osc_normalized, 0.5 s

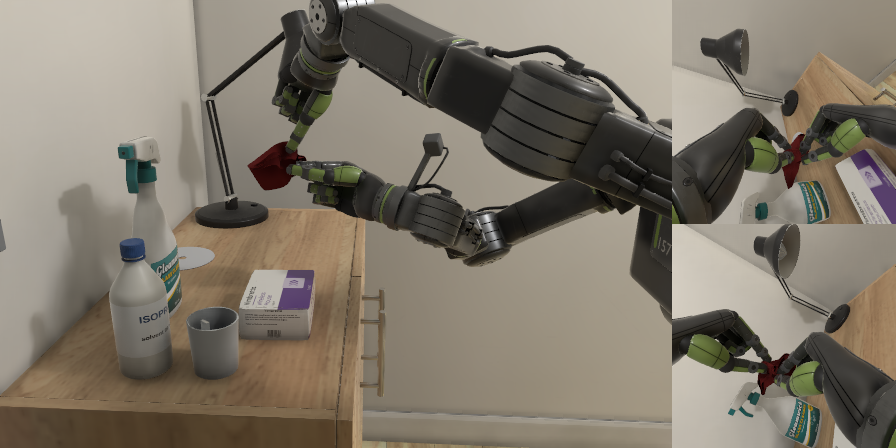R 600 -148 216, 95 21 22, 22 -98 1, 0, tips 15 40 125, 16 52 126, 7 44 64, -10 41 57, -22 41 51. L 603 -153 254, 42 -4 -90, -9 99 -8, 0, tips 14 -38 125, 16 -53 126, 6 -45 63, -10 -43 56, -22 -42 51. Camera 484 678 405, 6 -95 -32, -100 -7 0

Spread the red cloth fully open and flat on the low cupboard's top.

[-0.007, 0.015, -0.038, -0.015, 0.057, 0.042, 1.00, 0.000, 0.000, 0.000, 0.000, 0.000, 0.000, 0.000, 0.000, 0.000, -0.006, 0.013, -0.006, 0.000, 0.000, 0.000, -0.008, -0.015, 0.055, -0.010, -0.027, 0.000, 1.00, 0.000, 0.000, 0.000, 0.000, 0.000, 0.000, 0.000, 0.000, 0.000, 0.000, 0.000, 0.000, 0.000, 0.000, 0.000]
